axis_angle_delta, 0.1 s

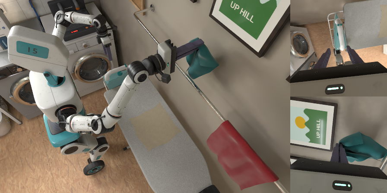R 637 -440 1580, 100 -1 8, 8 0 -100, 3. L 427 138 1119, 0 -10 -99, 0 -99 10, 69. Camera 195 -838 2069, 26 49 -83, 88 -47 0

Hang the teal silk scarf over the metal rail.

right position: -1.6 0.1 -3.4; rotation: 0.03 1.00 0.09 5.6; gripper: 0.3
left position: 0.0 0.0 0.0
